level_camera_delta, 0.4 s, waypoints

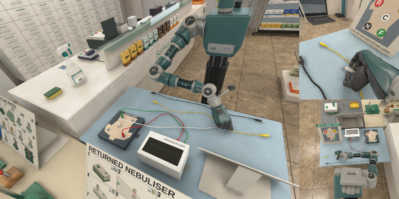R 350 660 487, 44 90 -1, -2 0 -100, 11, tips 17 29 106, 17 66 107, 6 44 73, -10 40 66, -21 39 60. Base. Camera 669, -8 66 75, 99 12 0

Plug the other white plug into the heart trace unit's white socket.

R500504499500500500501t500500500i500500500m500500500r500500499l500500499 B500500500
